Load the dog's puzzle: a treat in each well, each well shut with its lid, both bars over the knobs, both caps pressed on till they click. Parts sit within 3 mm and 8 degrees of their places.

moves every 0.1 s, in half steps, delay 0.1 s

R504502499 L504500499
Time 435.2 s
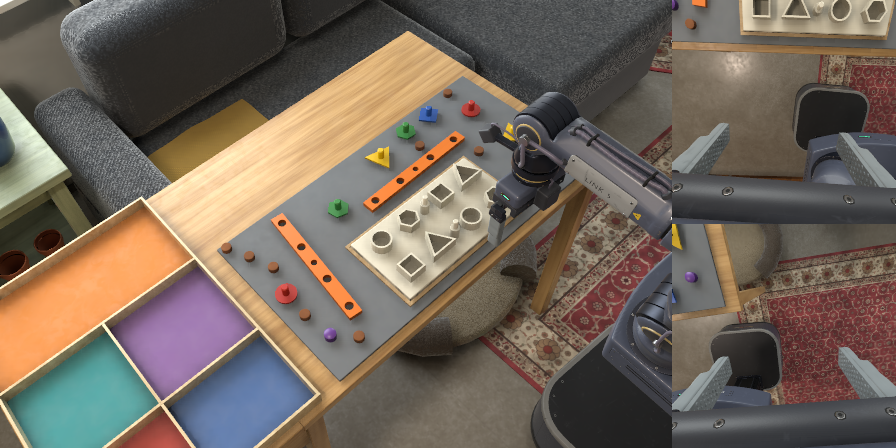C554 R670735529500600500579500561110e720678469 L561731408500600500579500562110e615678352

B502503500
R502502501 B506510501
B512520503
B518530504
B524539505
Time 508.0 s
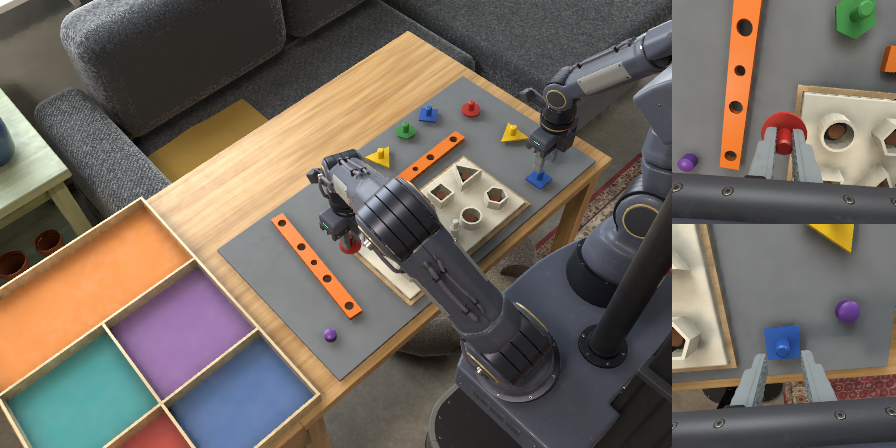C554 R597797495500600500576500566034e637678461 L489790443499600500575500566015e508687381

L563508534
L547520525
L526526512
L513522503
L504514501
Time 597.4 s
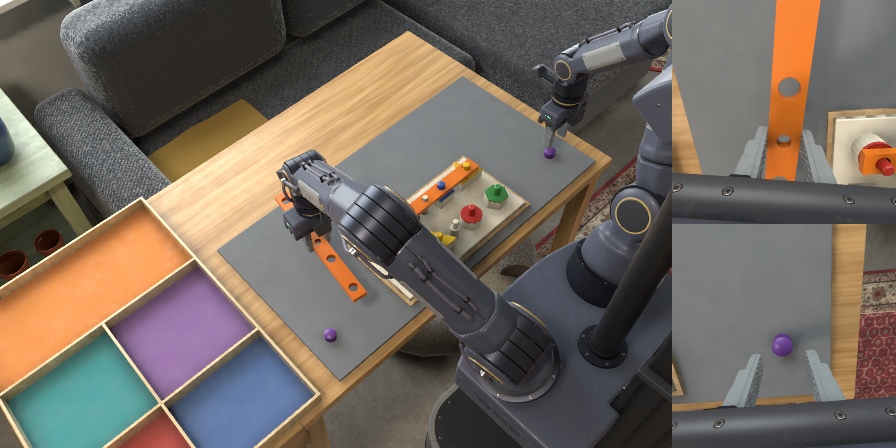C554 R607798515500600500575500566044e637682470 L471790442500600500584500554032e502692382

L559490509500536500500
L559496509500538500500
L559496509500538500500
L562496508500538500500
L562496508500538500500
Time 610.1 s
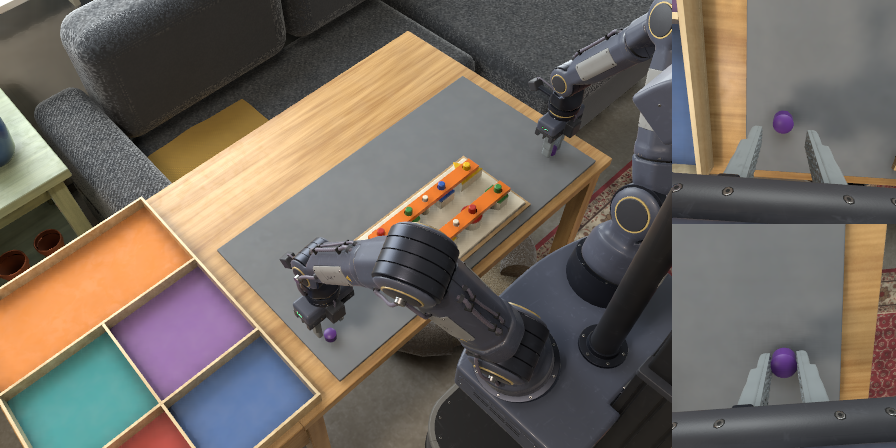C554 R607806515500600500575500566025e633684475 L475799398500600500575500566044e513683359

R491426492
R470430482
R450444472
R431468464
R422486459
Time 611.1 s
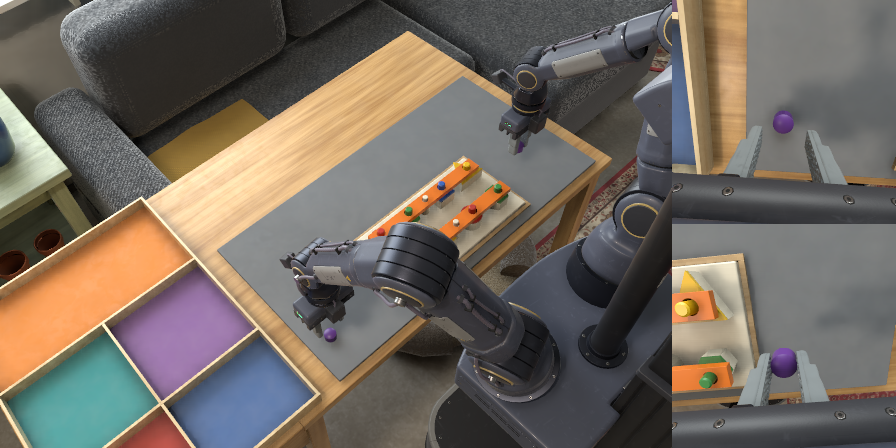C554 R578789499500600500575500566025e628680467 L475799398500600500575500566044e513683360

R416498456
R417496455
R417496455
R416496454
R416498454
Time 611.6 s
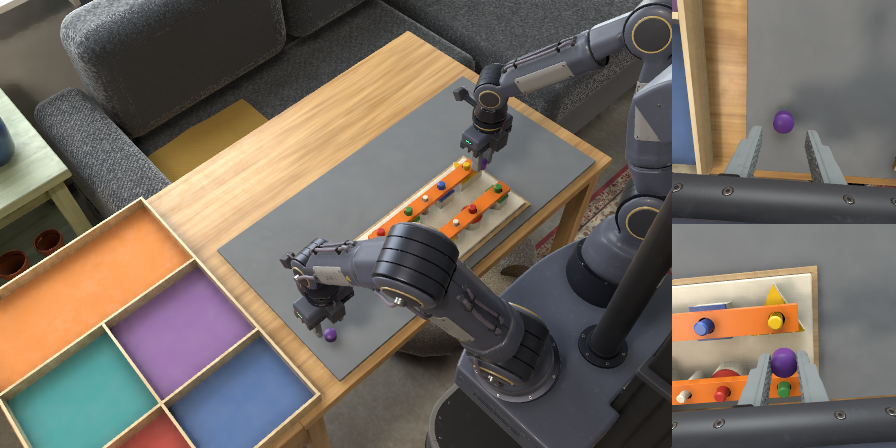C554 R556788487500600500575500566025e613682467 L475799398500600500575500566044e513683359

R416498456
R415498458
R422502459
R434506464
R453512472
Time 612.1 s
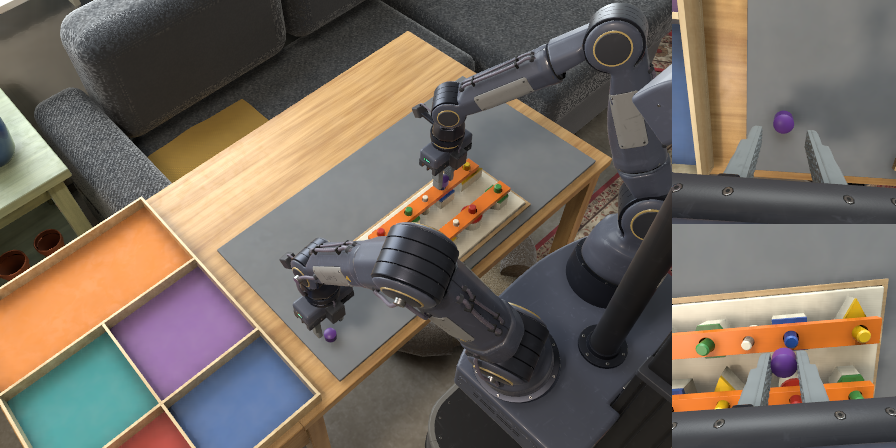C554 R536788478500600500575500566025e600685466 L475799398500600500575500566044e513683359

R466518481
R485518490
R497512497
R503506500
hold
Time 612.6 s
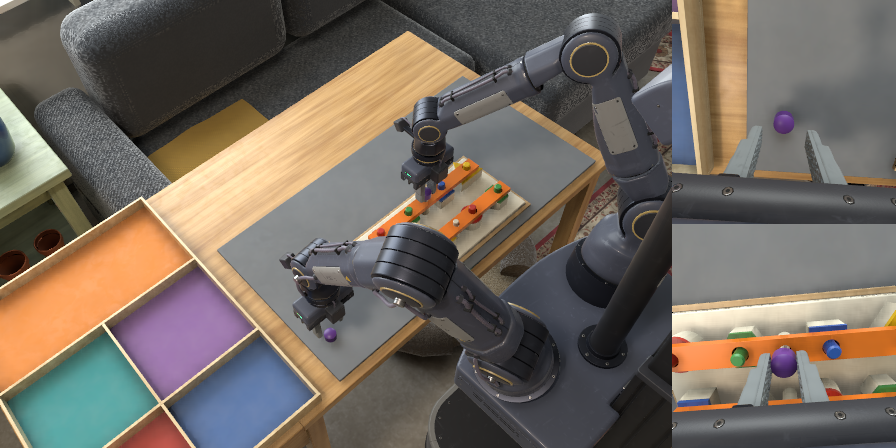C554 R528792473500600500575500566025e592688465 L475799398500600500575499566044e513683359

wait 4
R503500500
hold
R504502501
hold
R504502501
R503502500
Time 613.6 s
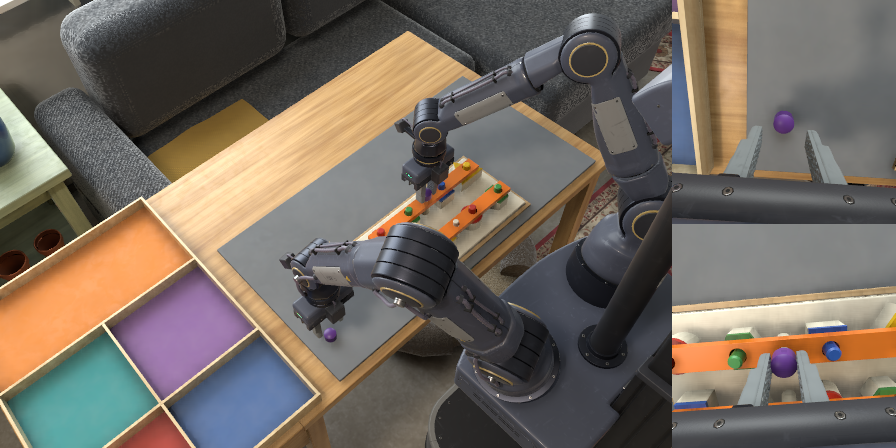C554 R529793473500600500575500566025e592688465 L475799398500600500575499566044e513683359

R503504500
R501504498
R503504500
R503506500 L503498500
R503504500
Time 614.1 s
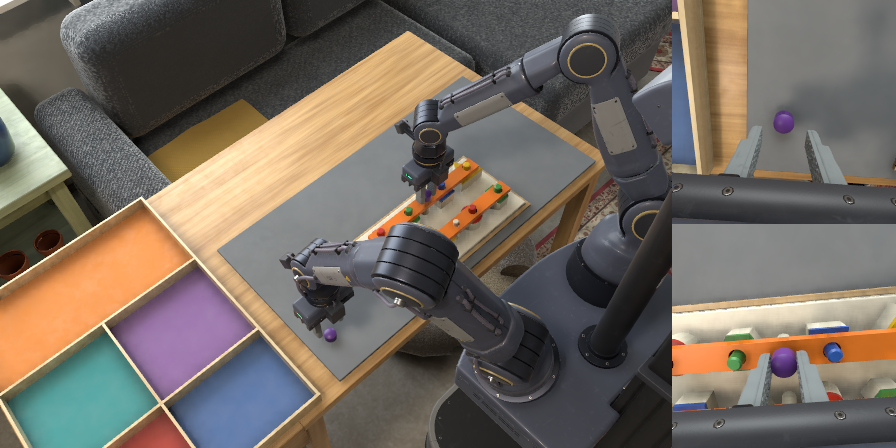C554 R529794473500600500575500566025e592689465 L475799398500600500575499566044e513683359

R504504498
R504504498
R504504501
hold
R504502501
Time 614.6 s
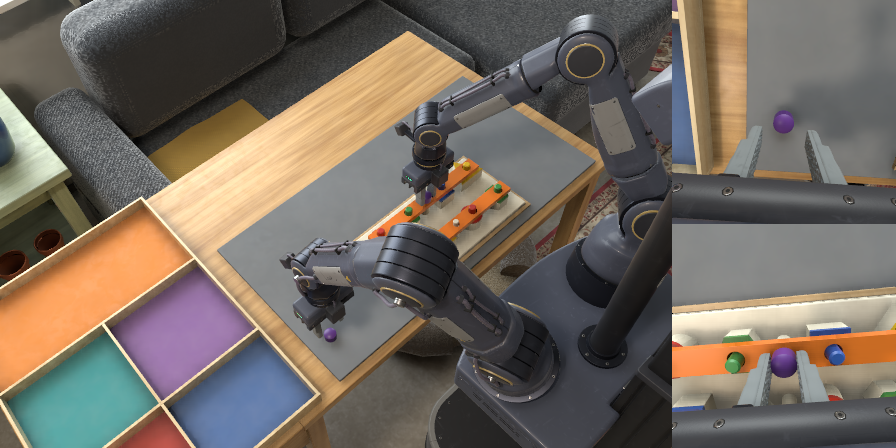C554 R529796473499600500575500566025e591689465 L475799398500600500575499566044e513683359

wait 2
R503502500
R503506500
R503510500
R504512501
R504512501
R504514501
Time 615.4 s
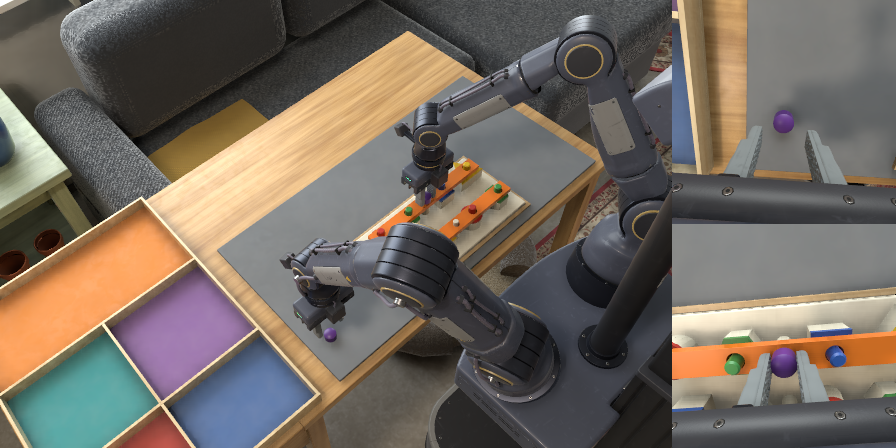C554 R529796473499600500575501566025e591689466 L475799398500600501575499566044e513683360

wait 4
R506516500
hold
hold
R503506500
R504512501
R504514501
hold
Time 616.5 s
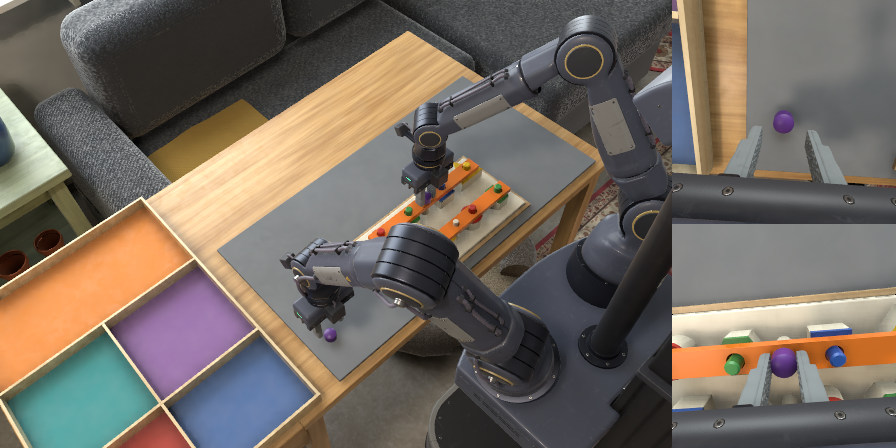C554 R529796473499600500575500566025e591689465 L475799398500600500575499566044e513683360

hold
R504512501
hold
hold
hold
hold
hold
R504510501
R503508500
R503506500
R503504500
hold
R503502500
hold
R503500500
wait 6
R504498501
hold
R504496501
hold
hold
hold
hold
hold
R503498500500500500500
hold
hold
hold
hold
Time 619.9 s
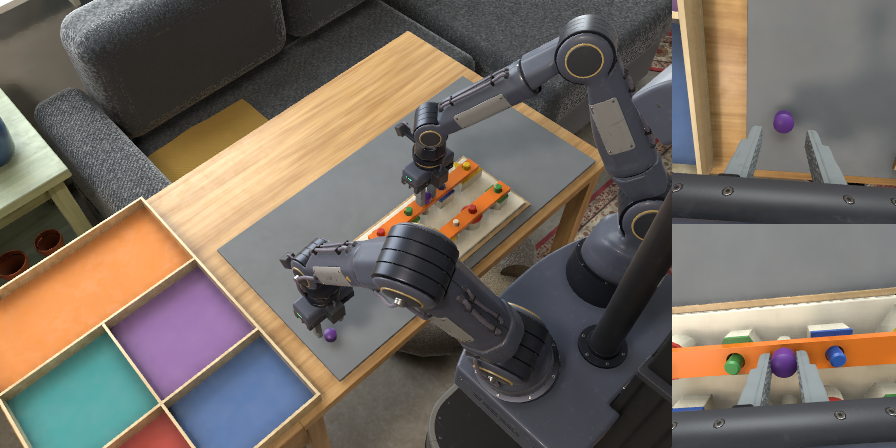C554 R529796473499600500575501566025e591689466 L475799398500600500575499566044e513683359

hold
hold
hold
R503498500500500500517
hold
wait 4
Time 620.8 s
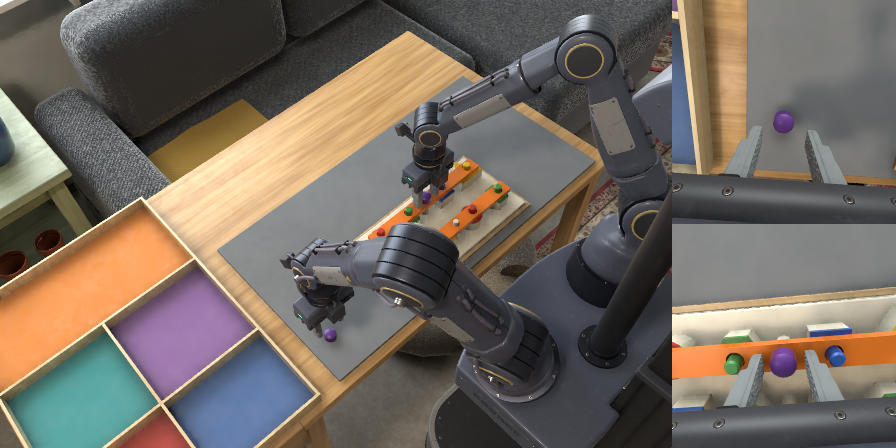C554 R529796473499600500575501566042e591689465 L475799398500600500575499566044e513683359

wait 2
R503490500
R506478500501500498500
R504462501
R504450501
R512436508
R525430514
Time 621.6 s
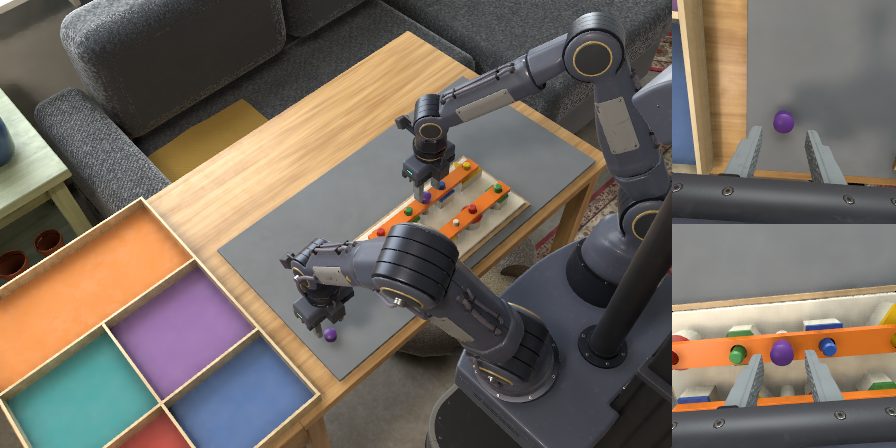C554 R529789473500600500575500566042e594687464 L475799398500600500575499566044e513683359

R546438526 L503506500
R565456538 L503514500
R579472547 L504528498
R584478549 L503536497
R586482551 L503540497
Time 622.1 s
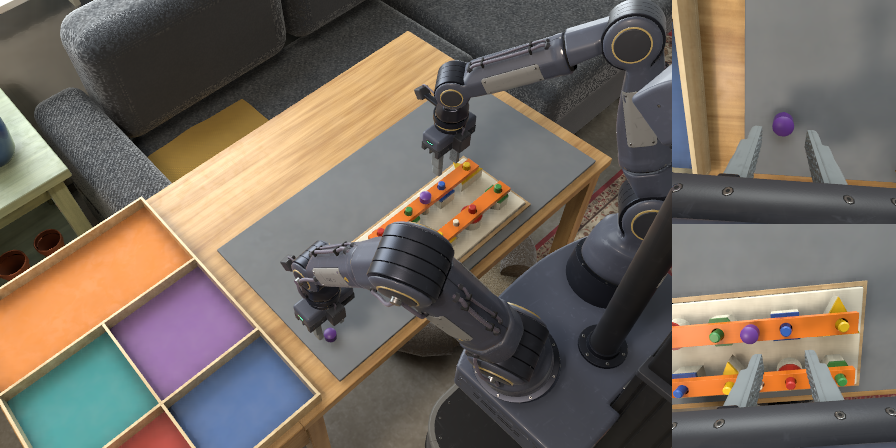C554 R541776481500600500575500566042e609681464 L475802398500600500575499566044e511684361

R582484549 L501536498
R582482549 L500526500
R583478548 L500514500
R581480547
R584480549 L503502500
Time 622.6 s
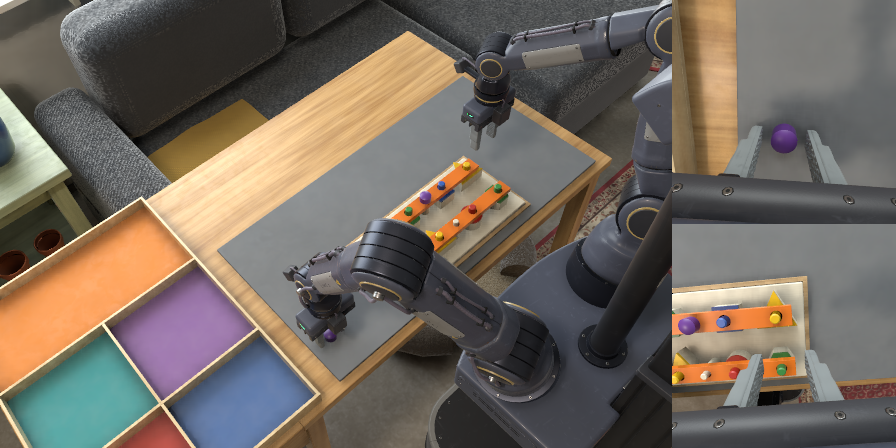C554 R562771494500600500575500566042e627679464 L475810398500600500575499566044e506687364

R583482548
R584484546
R578486544 L501498498
R568488540
R552490535
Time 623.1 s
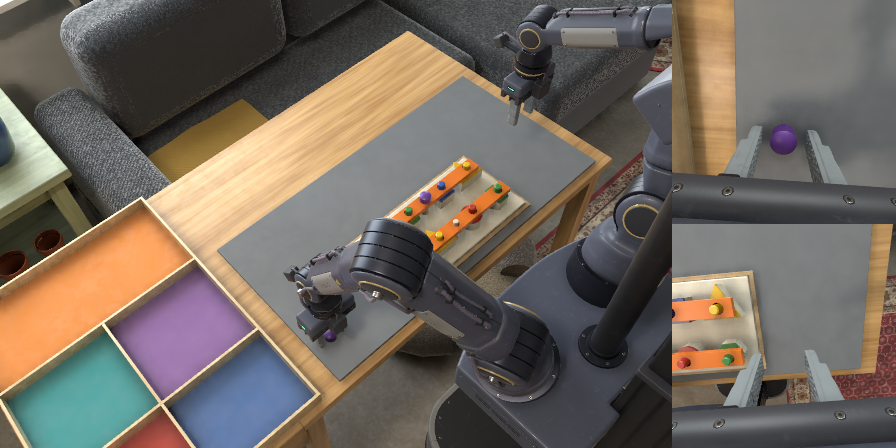C554 R583767506500600500575500566042e639678460 L475810398500600500575500566044e505687365

R542492525
R527494515
R518496507
R509498502
hold
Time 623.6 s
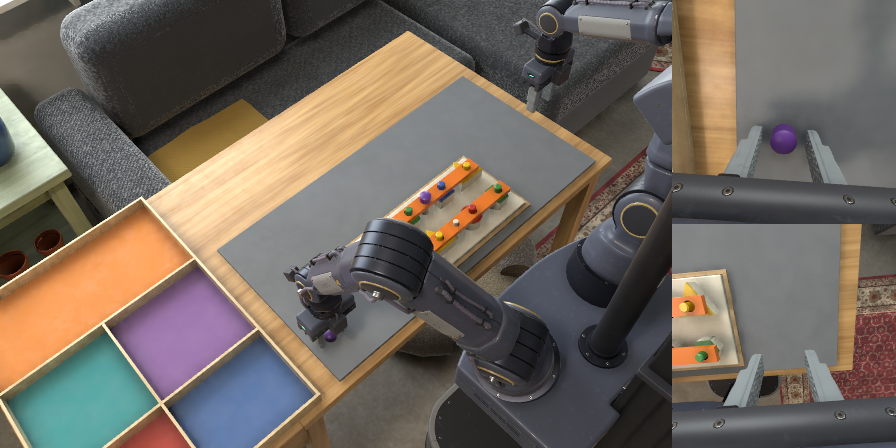C554 R593765513500600500575500566042e642678459 L475810398500600500575500566044e505687365

hold
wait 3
R500498497
hold
hold
hold
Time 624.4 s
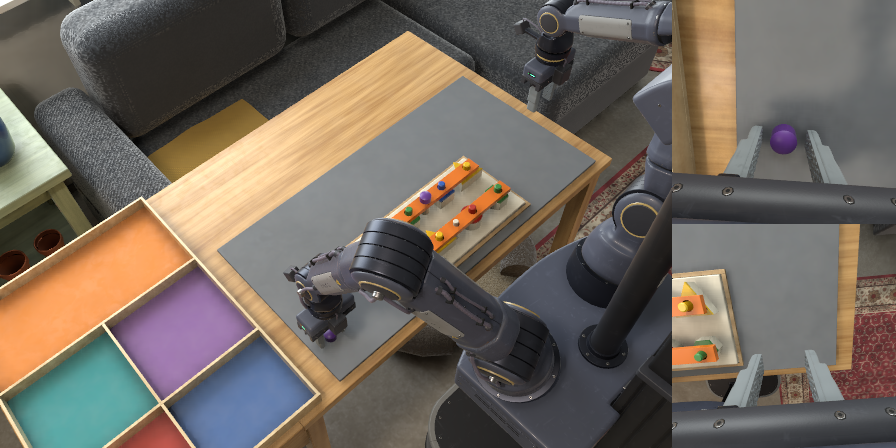C554 R593765513500600500575500566042e642678459 L475810398500600500575500566044e505687365

L501498498500498500471
hold
hold
hold
hold
hold
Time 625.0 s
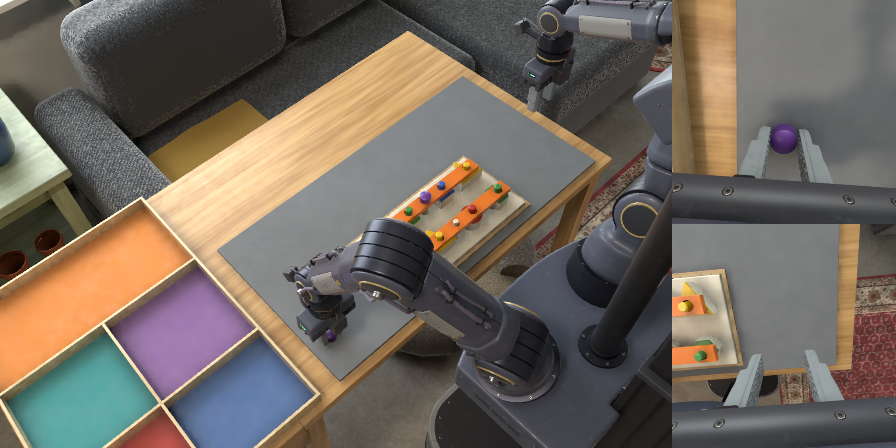C554 R593765513500600500575500566042e642678459 L475810398500600500575500566025e505687365

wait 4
L501490498
L501480498
L503466500
L504452498
L506434500
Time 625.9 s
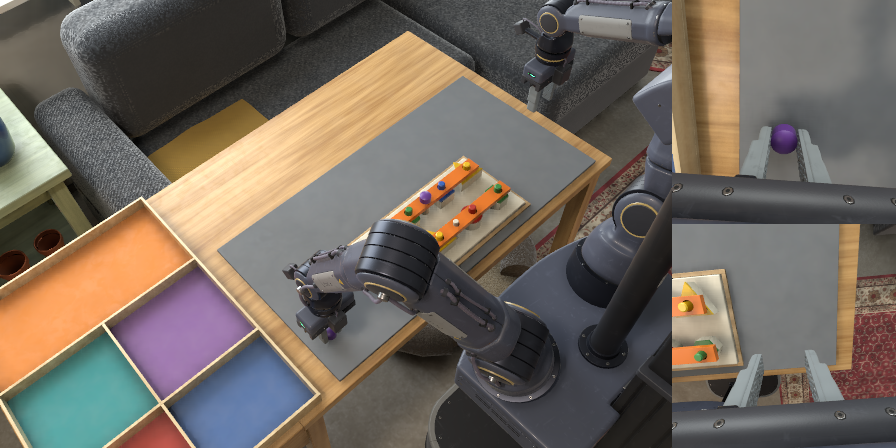C554 R593765513500600500575500566042e642678459 L475807398500600500575500566025e508686363

L512426505
L530430523
L548444542
L565466556
L573486563
